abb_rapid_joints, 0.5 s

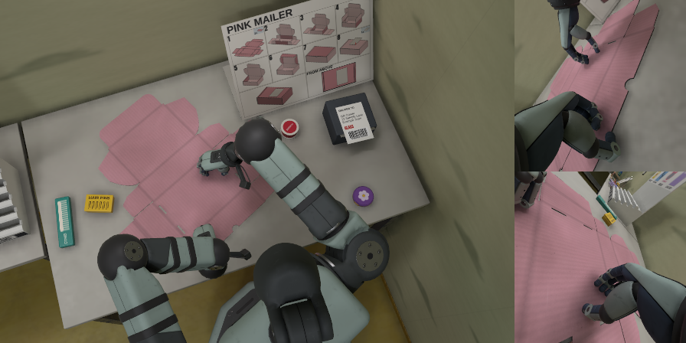R joints 117 -6 -19 105 -45 14 -44, 493 -159 816, -1 -1 -100, 71 71 -2, 34, tips 13 16 104, 18 63 105, 3 63 105, -10 63 102. L joints 105 -9 52 122 57 40 18, 351 -26 798, -5 2 -100, -94 33 6, 5, tips 15 -13 92, 17 -26 70, 5 -36 62, -8 -34 56. Torso joints 714. Base. Camera 75 55 2143, 24 -22 -95, -66 -75 0
T_ROB_R: MoveAbsJ [117.0,-6.3,-18.9,105.4,-44.8,14.2,-44.2], vmax, fine, tool0;
T_ROB_R: g_MoveTo 33.8;
T_ROB_R: Set_thumb [12.8,16.2,104.2];
T_ROB_R: Set_index [17.9,62.6,105.5];
T_ROB_R: Set_middle [3.1,62.7,105.3];
T_ROB_R: Set_ring [-10.4,62.6,102.3];
T_ROB_L: MoveAbsJ [104.7,-9.1,51.7,121.9,57.3,39.7,17.7], vmax, fine, tool0;
T_ROB_L: g_MoveTo 5.5;
T_ROB_L: Set_thumb [15.1,-12.9,91.8];
T_ROB_L: Set_index [16.7,-26.0,69.5];
T_ROB_L: Set_middle [4.8,-36.1,62.5];
T_ROB_L: Set_ring [-8.4,-33.7,55.8];
Set_torso [713.7];
Set_base [0.0,0.0,0.0];

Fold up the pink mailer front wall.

T_ROB_R: MoveAbsJ [116.0,-6.6,-18.8,104.7,-44.0,13.7,-43.7], vmax, fine, tool0;
T_ROB_R: g_MoveTo 32.4;
T_ROB_R: Set_thumb [12.7,15.8,104.7];
T_ROB_R: Set_index [17.9,59.3,105.6];
T_ROB_R: Set_middle [3.7,62.2,105.1];
T_ROB_R: Set_ring [-10.4,62.5,102.3];
T_ROB_L: MoveAbsJ [104.9,-8.3,51.4,121.3,56.3,39.6,16.1], vmax, fine, tool0;
T_ROB_L: Set_thumb [14.8,-13.6,91.6];
T_ROB_L: Set_index [16.7,-25.9,69.4];
T_ROB_L: Set_middle [4.8,-36.0,62.5];
T_ROB_L: Set_ring [-8.4,-33.7,56.0];
Set_base [0.1,-0.1,0.0];
